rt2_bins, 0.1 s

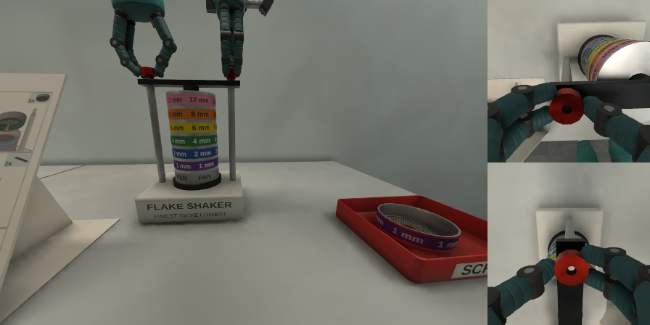R 566 -106 304, 0 0 -100, -99 16 0, 20, tips 0 -19 145, 12 18 147, -12 19 147. L 600 58 303, 2 -2 -100, -28 -96 2, 21, tips 0 19 145, 12 -18 146, -12 -19 146. Base. Head -16 14. Camera 190 -26 201, 93 -27 -25, -28 -96 0

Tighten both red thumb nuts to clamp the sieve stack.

0 128 128 128 128 128 88 244 128 129 127 128 126 128 128 127 128 127 128 128 129 128 89 243 128 128 128 128 128 128 128 128 128 128 128 128 128 128
